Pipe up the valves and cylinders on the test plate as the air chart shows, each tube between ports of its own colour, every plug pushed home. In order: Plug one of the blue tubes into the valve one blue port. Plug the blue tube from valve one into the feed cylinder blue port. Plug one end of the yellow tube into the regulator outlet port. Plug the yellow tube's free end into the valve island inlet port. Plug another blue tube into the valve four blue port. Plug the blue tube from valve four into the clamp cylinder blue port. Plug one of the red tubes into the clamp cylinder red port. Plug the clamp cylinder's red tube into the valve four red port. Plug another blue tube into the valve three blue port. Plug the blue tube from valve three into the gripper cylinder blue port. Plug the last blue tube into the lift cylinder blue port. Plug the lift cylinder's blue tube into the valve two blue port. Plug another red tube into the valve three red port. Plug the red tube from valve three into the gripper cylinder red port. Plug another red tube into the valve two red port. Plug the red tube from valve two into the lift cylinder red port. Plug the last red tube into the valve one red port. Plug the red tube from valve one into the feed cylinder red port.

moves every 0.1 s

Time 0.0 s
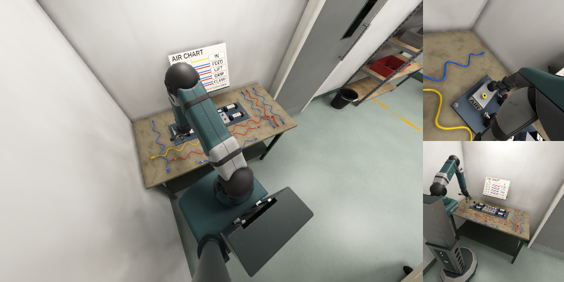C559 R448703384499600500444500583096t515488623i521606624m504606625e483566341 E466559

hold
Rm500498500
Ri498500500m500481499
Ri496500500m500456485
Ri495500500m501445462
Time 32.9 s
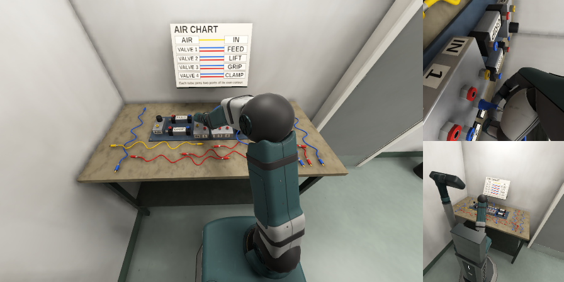C548 R494637414530564570408500540002t517535606i518559609m506545563e531545304 E500549

R501499500t500495501i500504500
Rt500493501i499507499m500499503
Rt500494501i499507498m500500506
Rt501498500i500504499m500500506
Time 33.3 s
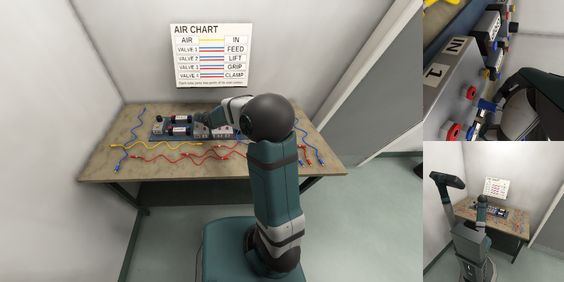C548 R495637414530564570408500540012t517528607i517566608m506544567e531545304 E500549

Ri500500499m500500506
Ri500499500m500499505
Ri500499500m500499505
R500501500m500500504
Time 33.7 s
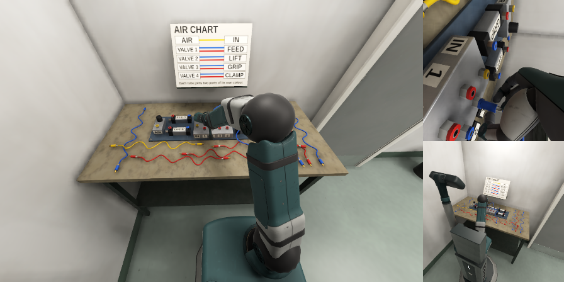C548 R494637414530564570408500540010t518529606i517566607m506543573e531545304 E500549

Rm500501504
hold
Rm499501503
hold
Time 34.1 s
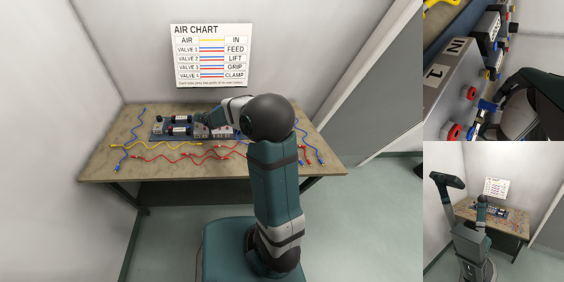C548 R494637414530564570408500540010t518529606i518565608m506543575e531545304 E500549

R498499496
R494497487500498500500
R491490478500497500500m500500501
R489483473500496500500m500500499
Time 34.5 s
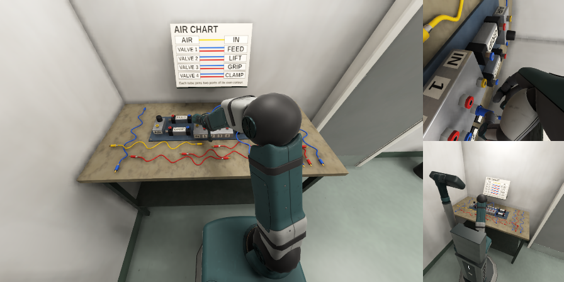C548 R492635409529564571407500538011t518529606i518566608m506544576e531543300 E500549

R491478472498497500500m500500498
R496477474496498499500
R510478477492501498500
R529482480487506497500
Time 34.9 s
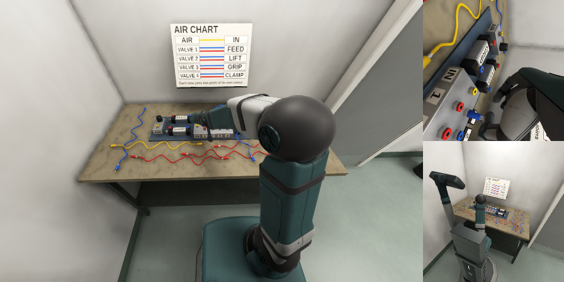C548 R493626397529569567407504536011t518529606i518565608m506544574e535537289 E500549

R544485483483510497500
R552488484483512498500
R556490484483514498500
R558491484484515499500
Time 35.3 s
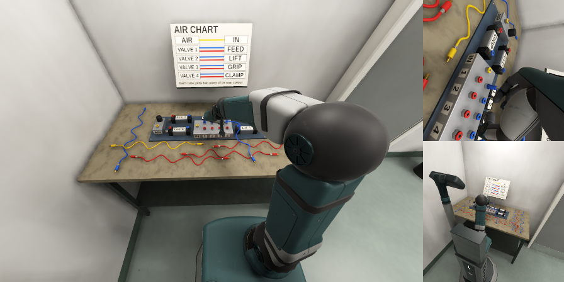C548 R514621389540581543414517549011t518529606i518565608m506544574e541534280 E500549

R558492483486515499500
R559494481487515500500
R559494479488516500500
R559494478489517501500
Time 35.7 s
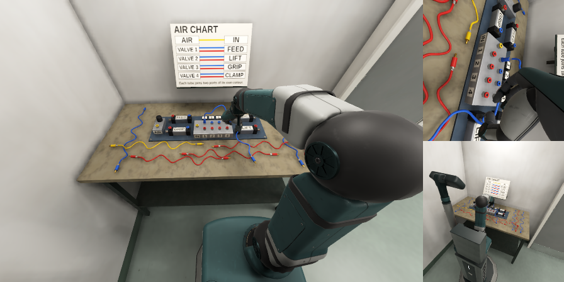C548 R533619381546586523424525561011t518529606i518565608m506544574e545532274 E500549

R558495476490517501500
R558495475490518501500
R558496474491518502500
R557496472493519502500
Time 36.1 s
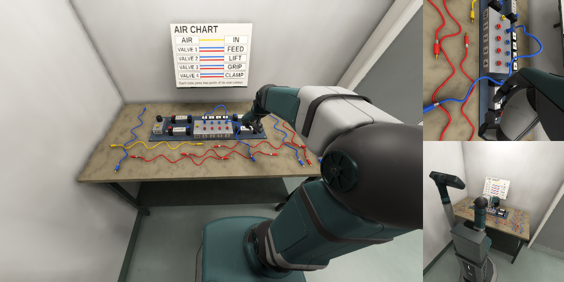C548 R557617369546589497442533575011t518529606i518565608m506544574e547532268 E500549

R557496470494519502500
R556495468495520502500
R555496467495520502500
R555496464496520502500
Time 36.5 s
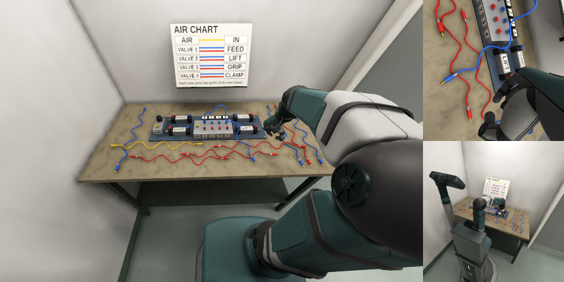C548 R577616355540589479463536586011t518529606i518565608m506544574e547531262 E500549

R554496463497521502500
R552496461499521502500
R545497464499519501500
R534498470500514500500
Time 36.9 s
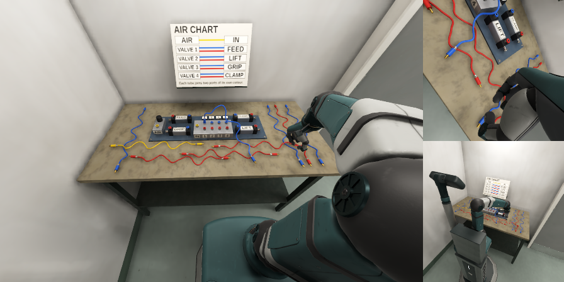C548 R593614342531590469485537592011t518529606i518565608m506544574e545532257 E500549

R523498481500509500500
R513499490
hold
hold
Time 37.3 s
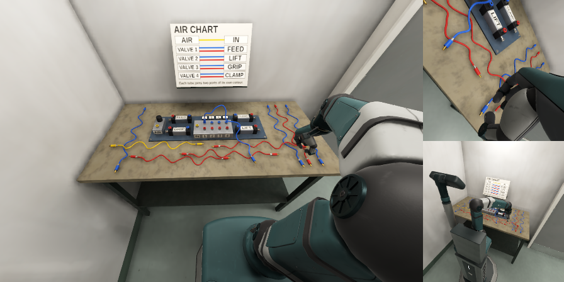C548 R598614337529590467492537593011t518529606i518565608m506544574e544532256 E500549

hold
hold
B500500501
B500500504
B500500510
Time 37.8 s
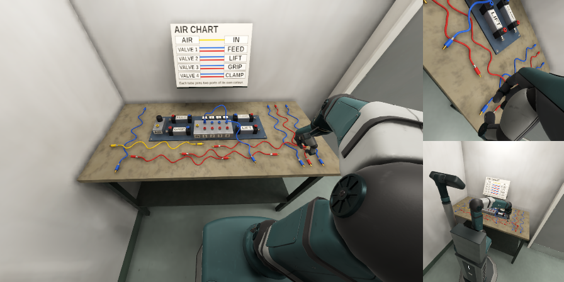C548 R598614337529590467492537593011t518529606i518565608m506544574e544532256 E500549

B500500517
B500500525
B500500532
R499500500 B500500539
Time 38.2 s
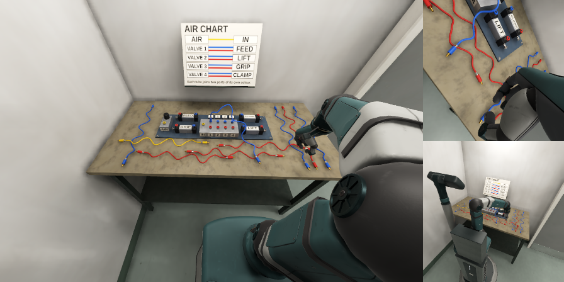C548 R598614337529590467492537593011t518529606i518565608m506544574e544532256 E500549

B500500546
B500500552
B500500558
B500500563
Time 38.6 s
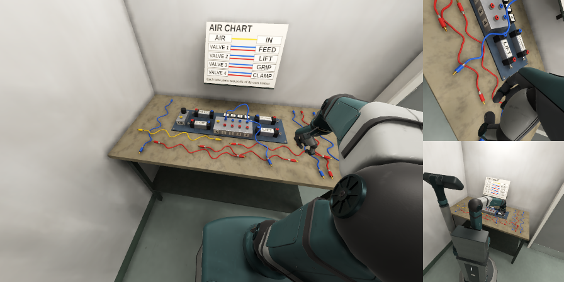C548 R598614337529590467492537593011t518529606i518565608m506544574e544532256 E500549

B500500568
B500500572
B500500577
B500500581
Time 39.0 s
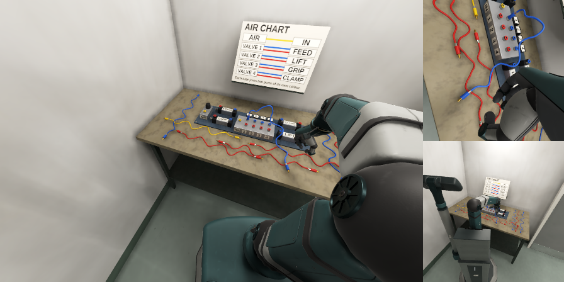C548 R598614337529590467492537593011t518529606i518565608m506544574e544532256 E500549

R499500501 B500500584
B500500586
B500500588
B500500589
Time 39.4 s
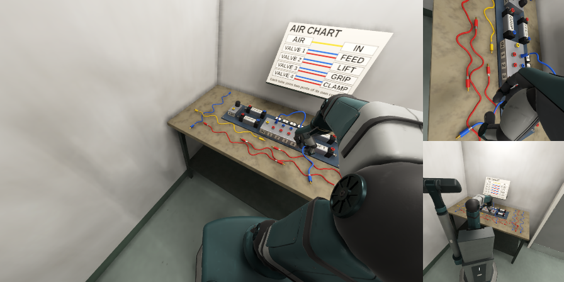C548 R598614337529590467492537593011t518529606i518565608m506544574e544532256 E500549

B500500590
B500500590
B500500589
B500500588
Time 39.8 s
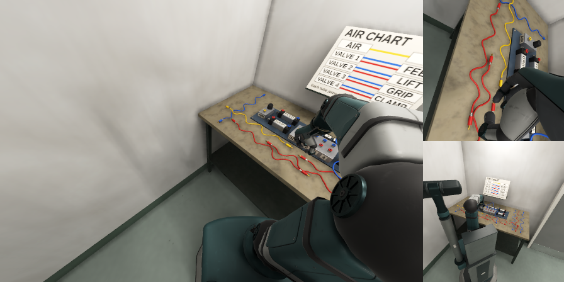C548 R598614337529590467492537593011t518529606i518565608m506544574e544532256 E500549

B500500586
R500500500 B500500583
B500500580
B500500577
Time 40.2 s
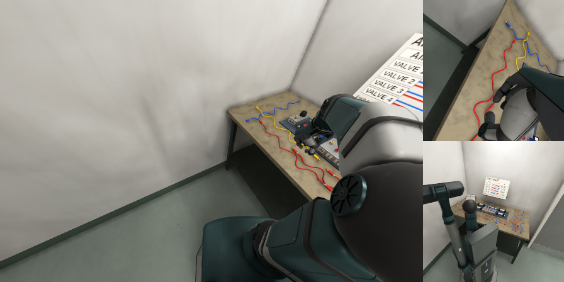C548 R598614337529590467492537593011t518529606i518565608m506544574e544532256 E500549

B500500573
B500500568
R500500500 B500500563
B500500557
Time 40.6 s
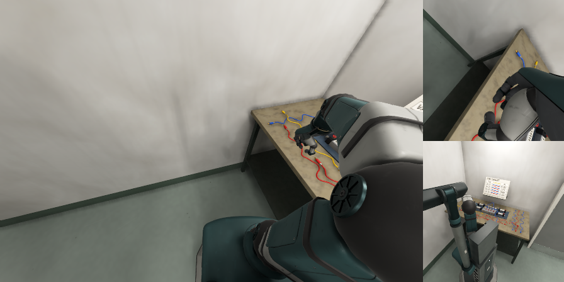C548 R598614337529590467492537593011t518529606i518565608m506544574e544532256 E500549

B500500551
R500500500 B500500545
B500500538
B500500531
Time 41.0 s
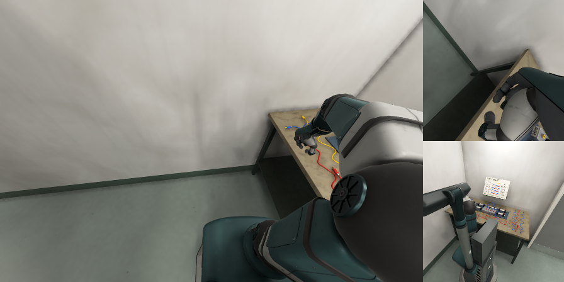C548 R598614337529590467492537593011t518529606i518565608m506544574e544532256 E500549

B500500524
R501500500 B500500517
B500500510
B502500503
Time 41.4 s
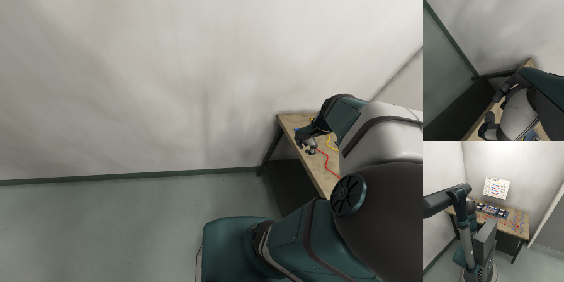C548 R599614337529590467492537593011t518529606i518565608m506544574e544532256 E500549

B510500500
R500500500 B522500499
B535500500
B547500499
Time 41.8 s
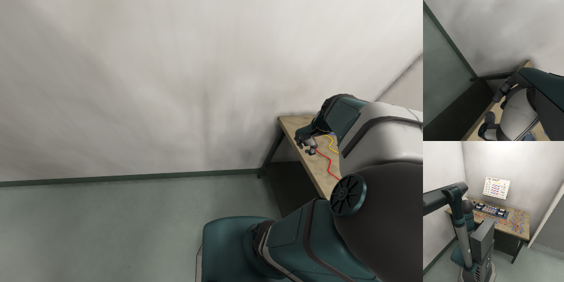C548 R598614337529590467492537593011t518529606i518565608m506544574e544532256 E500549

B556500499
B562500500
B567500500
B569500500
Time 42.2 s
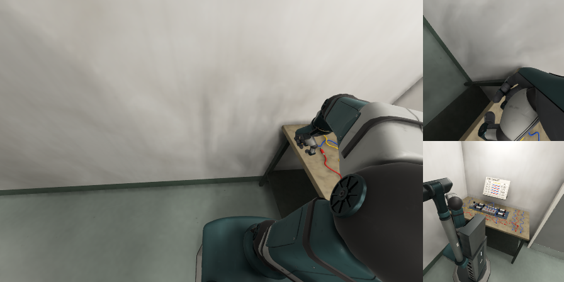C548 R598614337529590467492537593011t518529606i518565608m506544574e544532256 E500549

B568500500
B564500500
B558500500
B550500500
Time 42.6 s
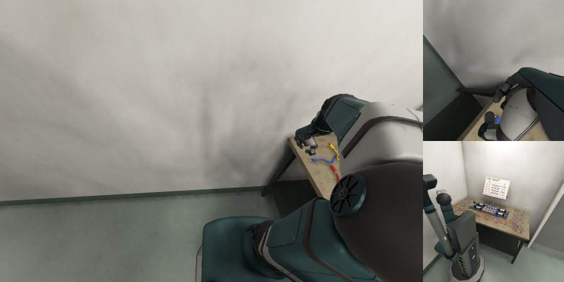C549 R599614337529590467492537592011t518529606i518565608m506544574e544532256 E500549

B539500500
B528500499
B515500499
B505500498
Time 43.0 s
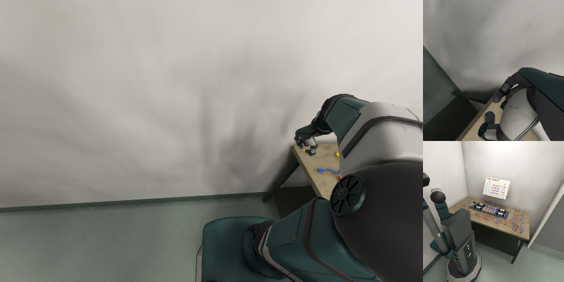C549 R599614337529590466492537592011t518529606i518565608m506544574e544532256 E500549

B499500494
B499500486
B500500477
B500500470
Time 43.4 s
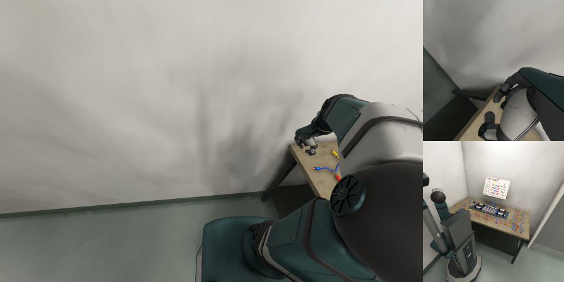C548 R599614337529590467492537593011t518529606i518565608m506544574e544532256 E500549

B500500463
B500500457
R501500500 B500500450
B499500444
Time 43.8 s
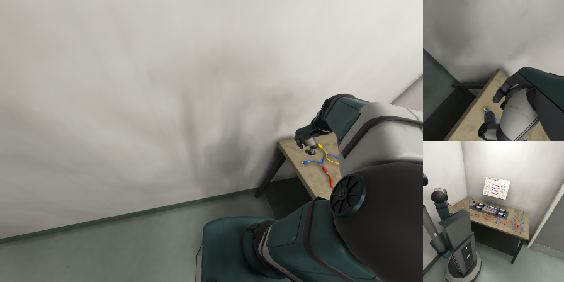C549 R599614337529590467492537593011t518529606i518565608m506544574e544532256 E500549

B500500438
B500500433
B500500428
B500500424
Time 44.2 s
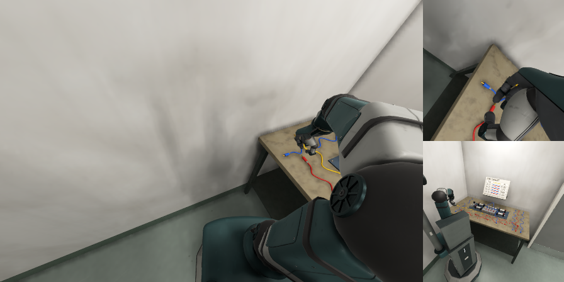C549 R599614337529590466492537592011t518529606i518565608m506544574e544532256 E500549

R501500499 B500500420
B500500417
B500500414
B500500412
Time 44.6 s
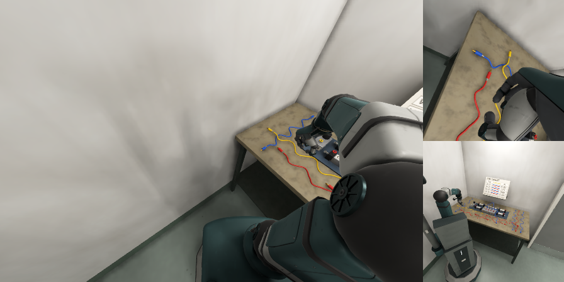C548 R599614337529590467492537593011t518529606i518565608m506544574e544532256 E500549

B500500411
B500500411
B500500410
B500500411
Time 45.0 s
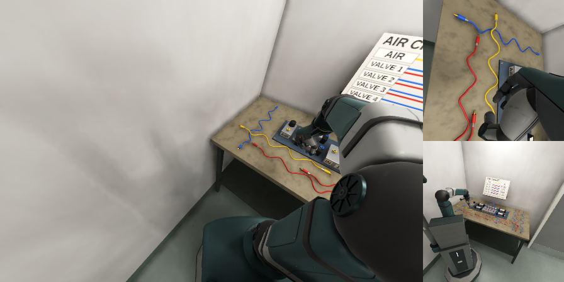C548 R599614337529590466492537593011t518529606i518565608m506544574e544532256 E500549

B500500412
B500500415
B500500416
B500500420
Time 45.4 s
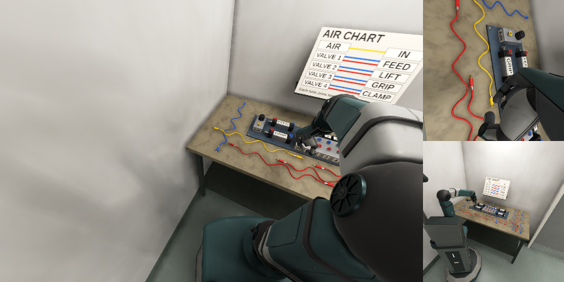C548 R599614337529590467492537593011t518529606i518565608m506544574e544532256 E500549

B500500423
B500500428
B500500433
B500500439
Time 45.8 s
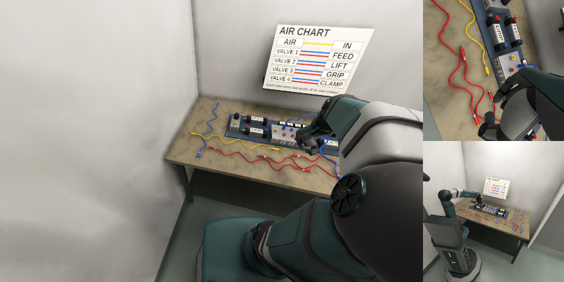C548 R599614337529590467492537593011t518529606i518565608m506544574e544532256 E500549

R500500500 B500500445
B500500451
B500500457
B500500463
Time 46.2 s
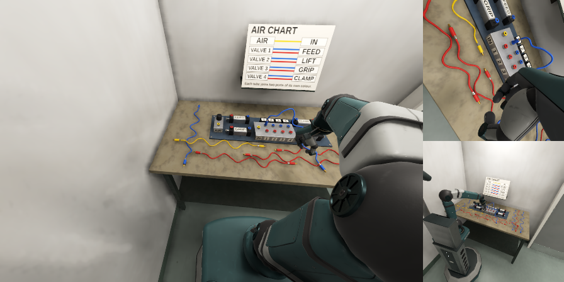C548 R599614337529590467492537593011t518529606i518565608m506544574e544532256 E500549

R500500500 B500500471
B500500478
B500500486
R499500500 B500500493
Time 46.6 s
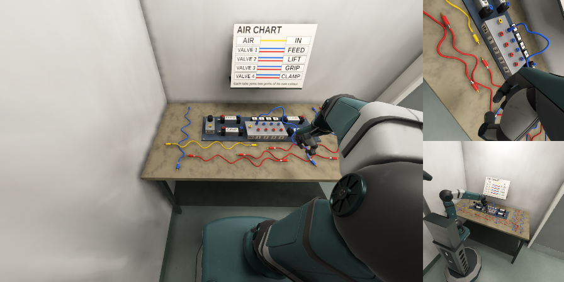C548 R599614337529590467492537593011t518529606i518565608m506544574e544532256 E500549

hold
hold
hold
R506504504494491501500t500499500i500501500
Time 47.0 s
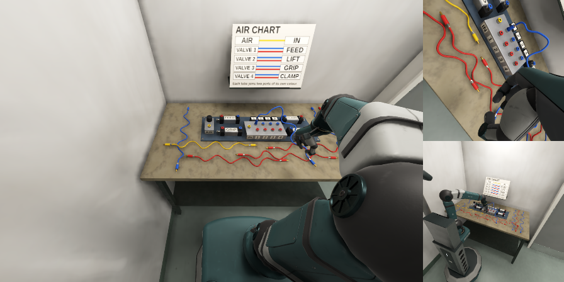C548 R598614337529590467492537593011t518529606i518565608m506544574e544532256 E500549

R512509507487482501500
R517513511483476503500
R519514511482473505500
R520513510482471506500
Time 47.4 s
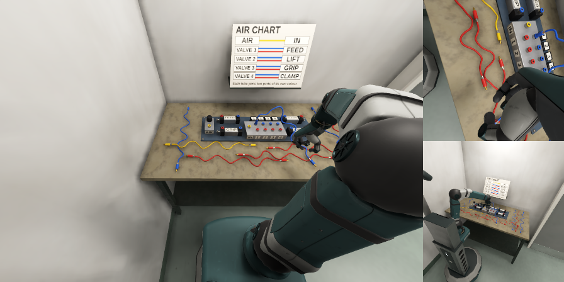C548 R606619341538582458459556572012t518528606i518566608m506544574e553532271 E500549

R521514510483470508500
R521514510485470510500
R521515510486471512500
R522515510487471514500
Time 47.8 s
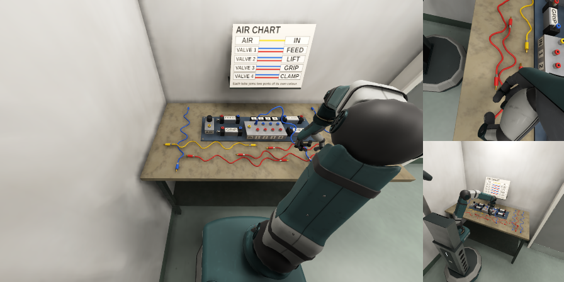C548 R615624345544579458427559535012t518528606i518566608m506544574e565538288 E500549

R522515510488471516500
R521516510489472518500
R521517511491473520500
R522520511492474521500
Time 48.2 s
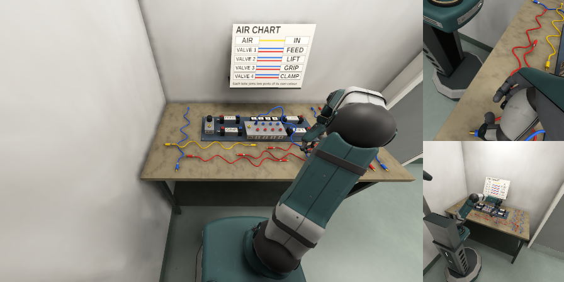C548 R624631349538585463408539494012t518528606i518566608m506544574e578549303 E500549

R522522510494475523500
R521527509495478523500
R518530508497482521500
R512529505498489514500
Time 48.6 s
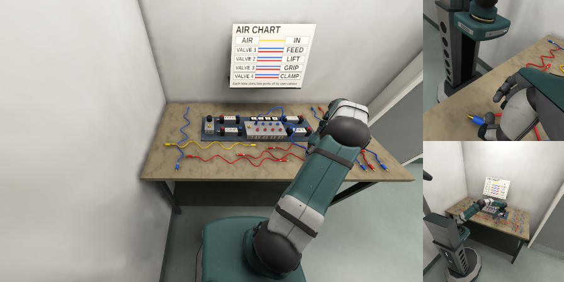C548 R631641352523591466406511467012t518528606i518566608m506544574e591568315 E500549

R505523502500494507500
R501513501
hold
hold
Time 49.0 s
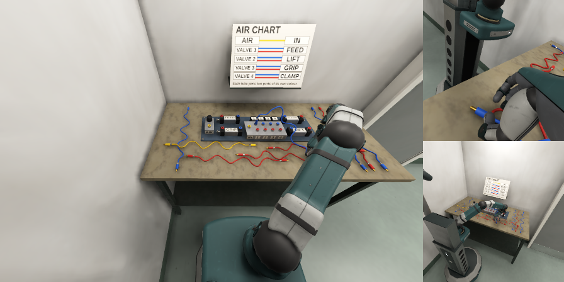C548 R633647352518593467408505462012t518528606i518566608m506544574e594573318 E500549

R499500500
R499501500
R500507499499501499500
R500513498498502499500
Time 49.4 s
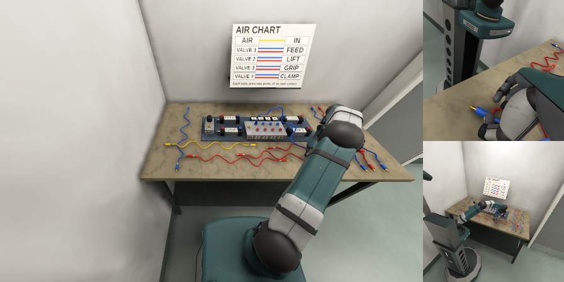C548 R633649352519592466407505463012t518528606i518566608m506544574e594573318 E500549

R500517497498503499500
R500516497
R500513498500501499500
R500510498
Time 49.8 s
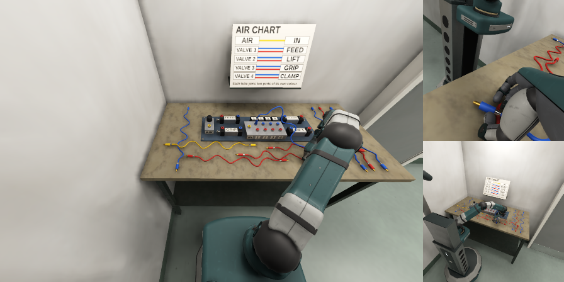C548 R633655351519591464406506465012t518528606i518566608m506544574e595576319 E500549

R500506499
hold
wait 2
Rt500505500i500495500
hold
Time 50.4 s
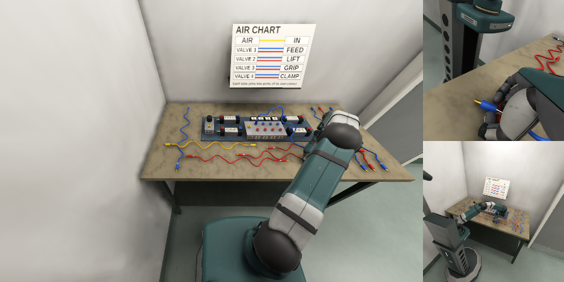C548 R633656351519592465406506465009t518530606i518564608m506544574e595576319 E500549

Ri500495500
Ri501495500
Ri501495500
Rt500497500i501495500
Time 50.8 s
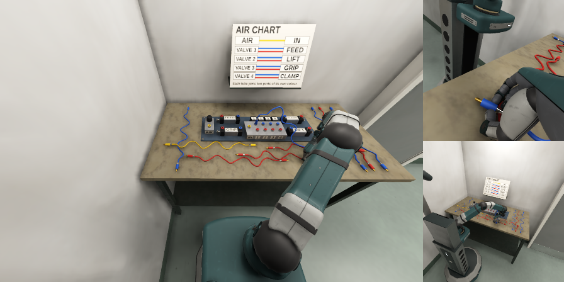C548 R633656351519592465406506465004t518533607i519559608m506544574e595576319 E500549

Rt500501498i500496498
Rt501511494i502489493m501500497
Rt502520489i503484488
Rt503522488i504481487m500500497
